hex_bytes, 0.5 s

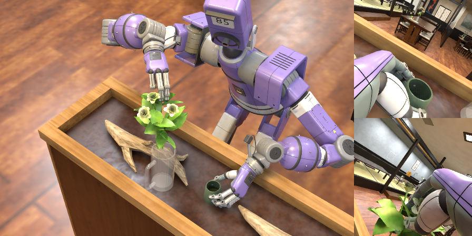R -65 1061 1120, 6 79 -60, 9 -61 -79, 11, tips 15 33 124, 23 58 125, 7 58 125, -10 43 56. L 84 1359 996, -86 51 6, 7 0 100, 45, tips 16 -15 124, 21 -74 125, 4 -76 125, -13 -76 122. Camera 1398, -2 72 70, 100 2 0

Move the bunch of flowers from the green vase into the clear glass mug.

77C6159D66F99567D3FFF80C8058028008008007FA8098128008008007FF8007FF800800800AF5800800800800800800800800800800800800
